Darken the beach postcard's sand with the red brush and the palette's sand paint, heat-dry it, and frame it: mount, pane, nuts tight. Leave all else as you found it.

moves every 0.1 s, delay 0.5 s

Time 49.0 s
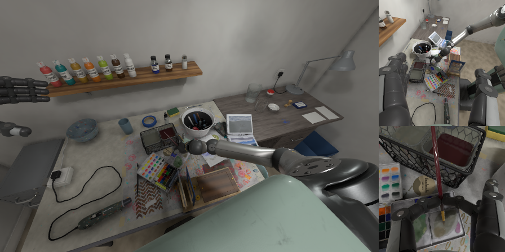C549 R483682367451572549561487578001t500489629i523586642m500508631r477579645e593615307 L412551307580548537543498410126t500576645i523426647m500426647r477426647e360552214 E476549

R502492499
R503484499
R506478498500499500500
R512477495499498500500e515486505
R525483490498494501500
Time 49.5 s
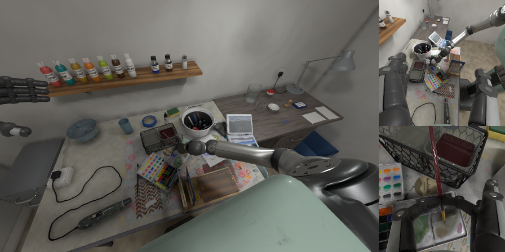C549 R482682366451572549561487578001t500489629i523586642m500508631r477579645e592615307 L412551307580548537543498410126t500576645i523426647m500426647r477426647e360552214 E476549

R536491486497490501500
R542497483496489501500
R543501482496488502500
R541507482496488502500
R540512483496488501500
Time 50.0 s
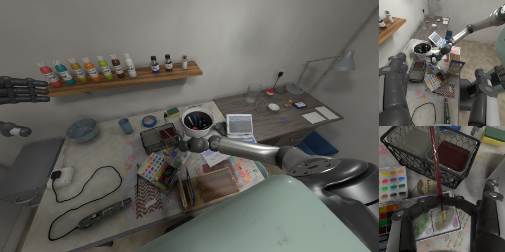C549 R486673365450572548559488580001t500489629i523586642m500508631r477579645e600609308 L412551307580548537543498410126t500576645i523426647m500426647r477426647e360552214 E476549

R539515483496489501500
R538517483497490501500
R528516488498493501500
R517515492498495500500
R507514496
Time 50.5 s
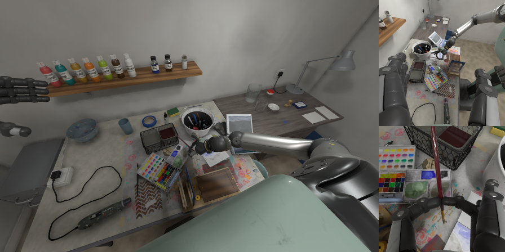C549 R508674355440574531541495591001t500489629i523586642m500508631r477579645e618592304 L412551307580548537543498410126t500576645i523426647m500426647r477426647e360552214 E476549

R502512498
R500509499
R500507500
hold
hold
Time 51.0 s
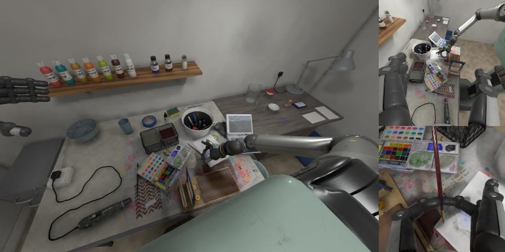C549 R522683349436574519528500596001t500489629i523586642m500508631r477579645e622587302 L412551307580548537543498410126t500576645i523426647m500426647r477426647e360552214 E476549

R501500499
hold
hold
hold
R503499501
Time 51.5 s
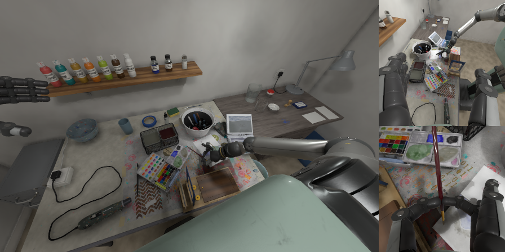C549 R522687349436575518528500596001t500489629i523586642m500508631r477579645e621590301 L412551307580548537543498410126t500576645i523426647m500426647r477426647e360552214 E476549

R507499503
R510499504
R512499505
R512500506
R512500506
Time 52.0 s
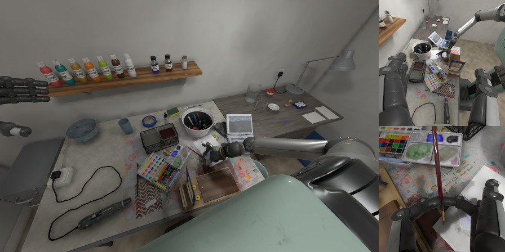C549 R523687349436575518528500596001t500489629i523586642m500508631r477579645e622589301 L412551307580548537543498410126t500576645i523426647m500426647r477426647e360552214 E476549

R513500506
R513499506
R512499506
R512500506
R512500506e501494503
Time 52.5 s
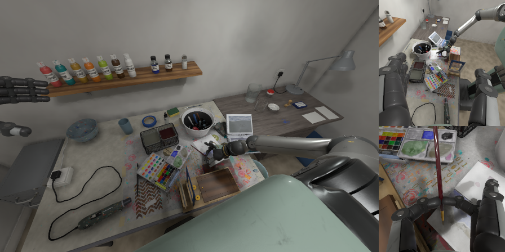C549 R527687352436575518528500596001t500489629i523586642m500508631r477579645e623587301 L412551307580548537543498410126t500576645i523426647m500426647r477426647e360552214 E476549

R512499505
R513499506
R513500505
R512500505
R512500506
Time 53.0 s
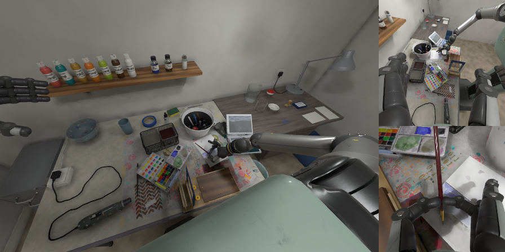C549 R535687356436575518528500596001t500489629i523587642m500508631r477579645e624584302 L412551307580548537543498410126t500576645i523426647m500426647r477426647e360552214 E476549

R512500506
R512499506
R512499505
R512499505
R512500504
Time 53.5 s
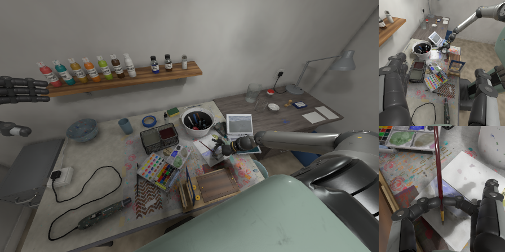C549 R541687359436575519528500596001t500489629i523587642m500508631r477579645e625581302 L412551307580548537543498410126t500576645i523426647m500426647r477426647e360552214 E476549

R510500501
R504499496
R499499493
R494499492
R490499492
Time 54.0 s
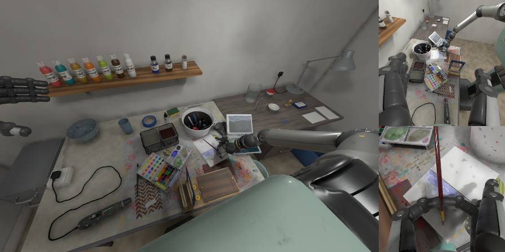C549 R548687363436575518528500596001t500489629i523587642m500508631r477579645e625580302 L412551307580548537543498410126t500576645i523426647m500426647r477426647e360552214 E476549

R488499493
R487499493
R488499493
R488499492
R488499493
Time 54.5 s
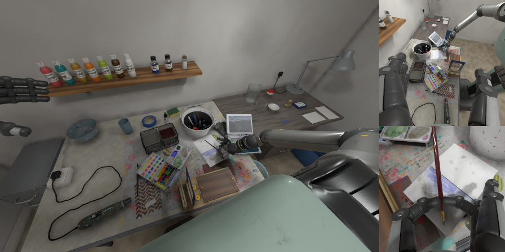C549 R548687361436575518528500596001t500489629i523587642m500508631r477579645e626579302 L412551307580548537543498410126t500576645i523426647m500426647r477426647e360552214 E476549

R488500493
R488499493
R488499492
R488499492
R488499492
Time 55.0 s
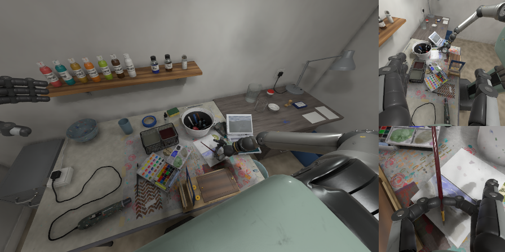C549 R541687357436575519528500596001t500489629i523587642m500508631r477579645e625581301 L412551307580548537543498410126t500576645i523426647m500426647r477426647e360552214 E476549

R489500493
R488500493
R488499493
R488499493
R488499493
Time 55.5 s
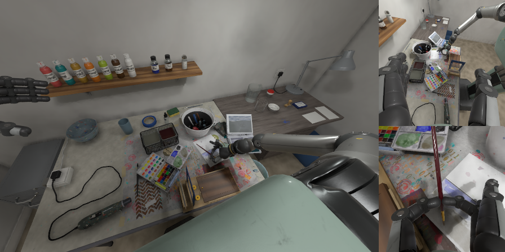C549 R535687353436575519528500596001t500489629i523587642m500508631r477579645e624583301 L412551307580548537543498410126t500576645i523426647m500426647r477426647e360552214 E476549

R488499492
R489498493
R490495494
R492487497
R493478500
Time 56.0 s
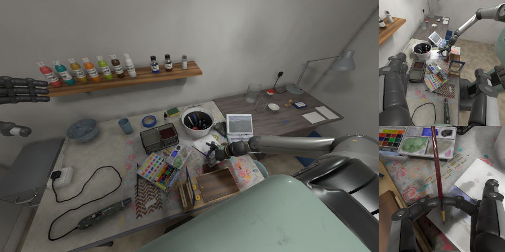C549 R528687350436575518528500596001t500489629i523587642m500508631r477579645e623586301 L412551307580548537543498410126t500576645i523426647m500426647r477426647e360552214 E476549

R487473504501503500500
R477472507502507500500
R467471510503509500500e490510508
R462471513504511499500e484517511
R458470514504512499500
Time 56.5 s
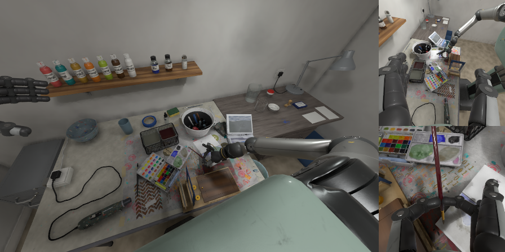C549 R523684347436575519528500596001t500489629i523587642m500508631r477579645e623587301 L412551307580548537543498410126t500576645i523426647m500426647r477426647e360552214 E476549

R459470513504512499500
R460469513505512499500
R461471513504511498500
R467476511503509499500
R476482508503507499500
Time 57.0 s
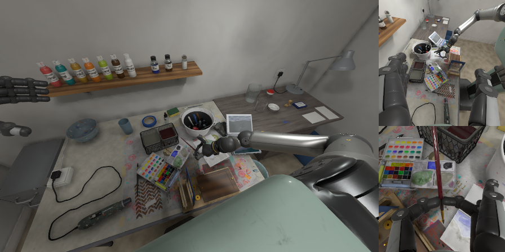C549 R507668353441574532542495590001t500489629i523587642m500508631r477579645e617592306 L412551307580548537543498410126t500576645i523426647m500426647r477426647e360552214 E476549

R488489504502504499500
hold
R501499499
hold
hold
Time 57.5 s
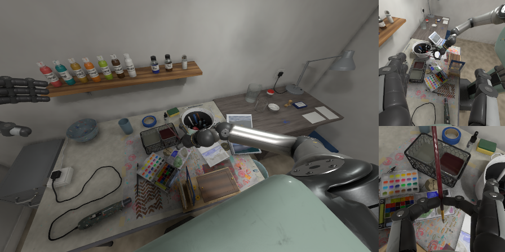C549 R488654360449572546558489581001t500489629i523587642m500508631r477579645e603603312 L412551307580548537543498410126t500576645i523426647m500426647r477426647e360552214 E476549

R501496499e500494501 L501495499e500495502
R501488499e500487501 L501487499e500487502
R501479499e499481501 L501479499e500481503
R501474499e498479502 L502475498e500478504
R501473499e498479502 L502474499e500477504
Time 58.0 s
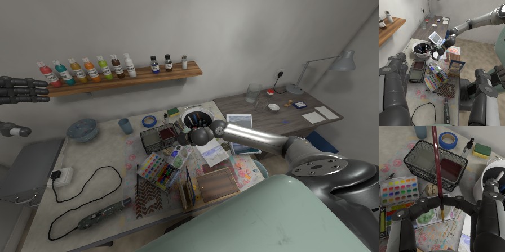C549 R485652361451572549561487578001t500489629i523587642m500508631r477579645e598605314 L412551307580548537543498410126t500576645i523426647m500426647r477426647e360552214 E476549

R500478499e498480501 L501477499e500479503
R500480500e498480501 L501480499e500480502
R501479500e499480501 L501479499e500479502
R501479499e499480500 L502480499e500480502
R501485499e500481498 L502485499e500482500
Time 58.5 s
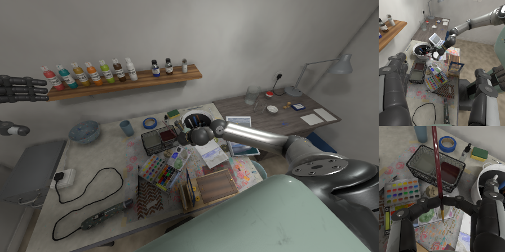C549 R485650361451572550561487578001t500489629i523587642m500508631r477579645e598603315 L412549307580548537543498410126t500576645i523426647m500426647r477426647e360550214 E476549

R501493499e500489498 Le500490499
L501498499
R501500499
hold
hold
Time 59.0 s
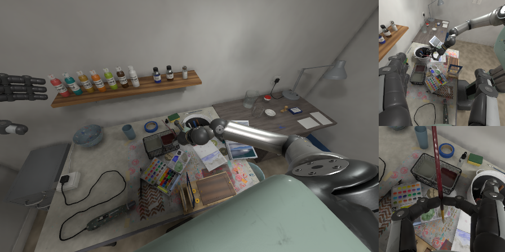C549 R485651361451572549561487578001t500489629i523587642m500508631r477579645e598604314 L412550307580548537543498410126t500576645i523426647m500426647r477426647e360551214 E476549

B500499499
B499494490
B498485475
B497474459
B496466446
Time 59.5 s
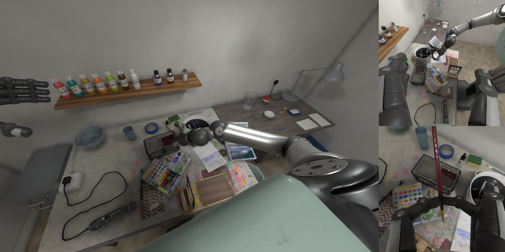C549 R485652361451572549561487579001t500489629i523587642m500508631r477579645e599605314 L412551307580548537543498410126t500576645i523426647m500426647r477426647e360552214 E476549

B495461437
R504500500500500501500 B494459434
B494461439
B495467447
B496476460
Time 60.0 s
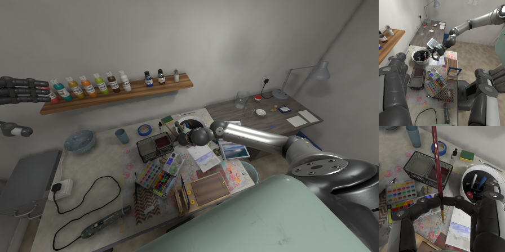C549 R486652362452572550561486578001t500489629i523587642m500508631r477579645e606605313 L413551308580548537543498410126t500576645i523426647m500426647r477426647e365552220 E476549

B498486477
hold
hold
R497499499
hold
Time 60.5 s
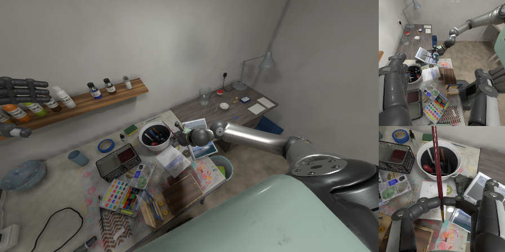C549 R484652360451572549561488579001t500489629i523587642m500508631r477579645e599605312 L412551307579549536543498410126t500576645i523426647m500426647r477426647e359552215 E476549

hold
hold
hold
hold
hold
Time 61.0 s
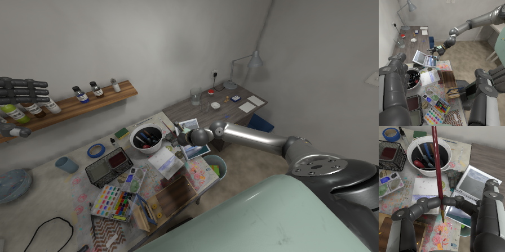C549 R485652361451572550561487578001t500489629i523587642m500508631r477579645e600605314 L412551307580548537543498410126t500576645i523426647m500426647r477426647e361552214 E476549

hold
E507500
E529500
E562500
E594500
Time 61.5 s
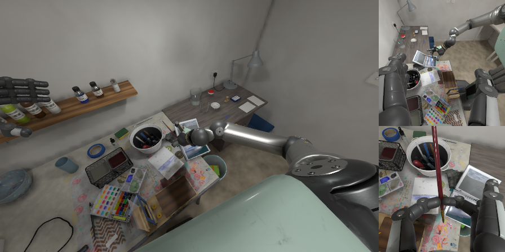C549 R485652361451572550561487578001t500489629i523587642m500508631r477579645e598605314 L412551307580548537543498410126t500576645i523426647m500426647r477426647e360552214 E476549

E614500
E618500
E603500
E572500
hold
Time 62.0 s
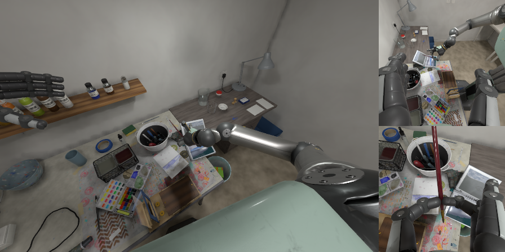C549 R505652362459572556572487568001t500489629i523587642m500508631r477579645e610605298 L425551320584548524528498404126t500576645i523426647m500426647r477426647e359552236 E485549

hold
hold
hold
hold
hold
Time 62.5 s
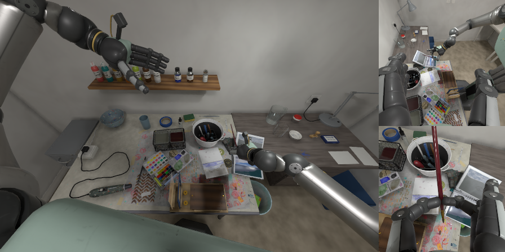C549 R571652342494572569597487522001t500489629i523587642m500508631r477579645e629605233 L481551347585548478475498403126t500576645i523426647m500426647r477426647e382552308 E515549

R501499498 L499501498
R507499496 L492510497501499499500t500496500i500504500m500504500r500504500e489500487
R514498494500499500500 L483521496502498498500t500494502i500503501m500503501r500503501e477502475
R520497491 L473532495503497497500t500499500i500501500m500501500r500501500
R524497489500499500500 L467538494504497497500t500498500i500502500m500502500r500502500
R526497490500499500500 L465541494504497496500t500495499i500506499m500506499r500506499
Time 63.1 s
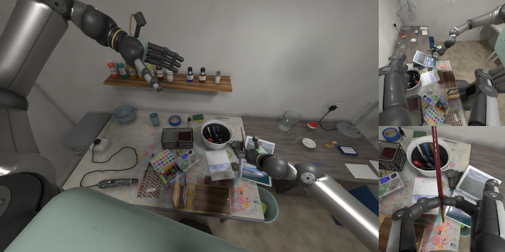C549 R575652340496572569597487519001t500489629i523587642m500508631r477579645e629605229 L484551348584548475472498404126t500576645i523426647m500426647r477426647e384552312 E517549

R527498490500498500500 L465543495504496496500t500491500i500509500m500509500r500509500
R528498490 L466543495504496498500t500490500i500510500m500510500r500510500
R528497490500499500500 L468541495504497499500t500491500i500510500m500510500r500510500
R527498490500499500500 L468542494504497500500t500493499i500511500m500511500r500511500
R526498490 L468542494504497502500t500494499i500511500m500511500r500511500
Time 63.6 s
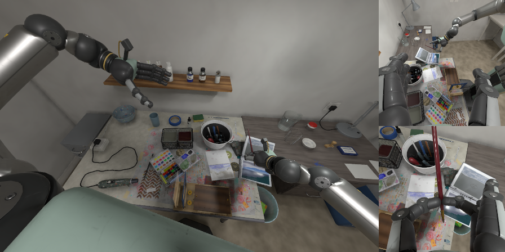C549 R586651336495572569597487520001t500489629i523587642m500508631r477579645e635598222 L470569346587545482477505403121t500570646i523432647m500432647r477432647e370553292 E517549

R526498489500498500500 L468541493503497504500t500494499i500511500m500511500r500511500
R527497490 L468542493503497505500t500493500i500504500m500504500r500504500e497495488
R527497490 L469542493504497507500t500492500i500504500m500504500r500504500e499496491
R526498489500499500500 L470542492504497509500t500491500i500504500m500504500r500504500e500496493
R527497490501498500500 L470543491503497510500t500498500i500503500m500503500r500503500
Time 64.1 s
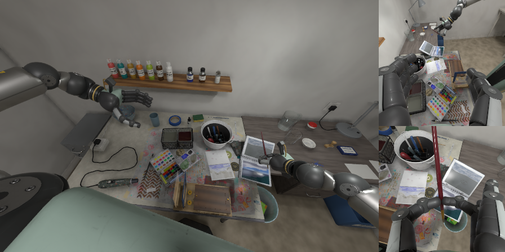C549 R601650331494572569597487522001t500489629i523587642m500508631r477579645e640587213 L452592344589545491483513402092t500558645i523448647m500448647r477448647e363546274 E517549

R526498489 L470542491503497511500t500489500i500508500m500508500r500508500
R527497490500499500500 L470543491503496513500t500500499i500501500m500501500r500501500
R526497490500499500500 L471542491502496513500t500497500
R527498489500498500500 L470543491502497513500t500495500i500502500m500502500r500502500
R526498490 L469542492501497512500t500499500i500499500m500499500r500499500
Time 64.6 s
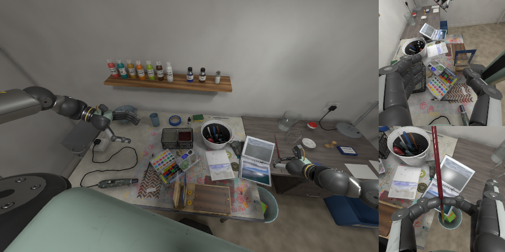C549 R615649326492572569596487525001t500489629i523587642m500508631r477579645e643576207 L435616341582557498486517402075t500549645i523456647m500456647r477456647e362543269 E517549

R521498492 L469542492500496510500
R516498493 L469542492500495509500
R508499496 L469541492499495509500
L467542492498495508500
L467542493497494506500
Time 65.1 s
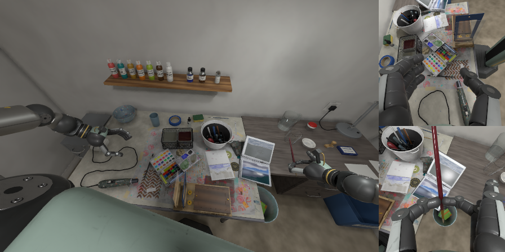C549 R630648322490572569595487528001t500489629i523587642m500508631r477579645e645566203 L418640337567574505489517402067t500543645i523459647m500459647r477459647e362542268 E517549

R500499499500499500500 L467541493496493505500
L467541493495493505500
R500499499500500500500 L467541493495493504500
L467540493495493504500
L468540493495493504500
